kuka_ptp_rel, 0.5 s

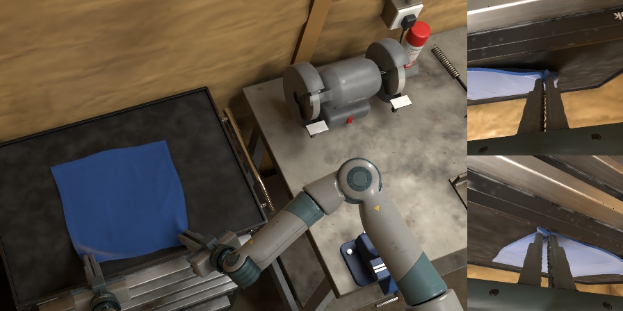R joints 104 -4 -106 108 50 -76 104, 591 198 980, 68 24 -69, -34 94 0, 8. L joints -24 98 14 132 33 -44 72, 603 451 1010, 84 -3 -54, 4 100 0, 3. Torso joints 663. Camera -18 534 2753, 39 -27 -88, -37 -92 12

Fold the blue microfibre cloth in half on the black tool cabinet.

R: PTP_REL {A1 0.58, A2 0.11, A3 1.16, A4 -0.65, A5 1.13, A6 0.31, A7 -1.19}
R: GRIP(3.4)
L: PTP_REL {A1 0.10, A2 -0.04, A3 -0.02, A4 0.07, A5 0.04, A6 -0.09, A7 -0.05}
L: GRIP(0.0)
